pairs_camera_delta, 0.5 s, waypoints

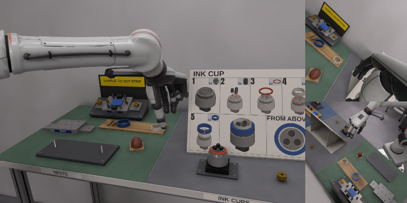R 46 45 827, 20 88 42, 28 -46 84, 71, tips 21 21 177, 34 112 178, 9 113 178, -14 57 94, -31 55 85. Camera 1350, -6 -94 -33

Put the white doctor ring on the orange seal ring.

position x=-51 y=-30 z=+101 rotation rx=+4.8 ry=+8.1 rz=+5.0 grip=-7 thumb thumb_x=+0 thumb_y=+2 thumb_z=+0 index index_x=+0 index_y=-3 index_z=+0 middle middle_x=+0 middle_y=-4 middle_z=+0 ring ring_x=+0 ring_y=+0 ring_z=+0 little little_x=+1 little_y=+0 little_z=+0
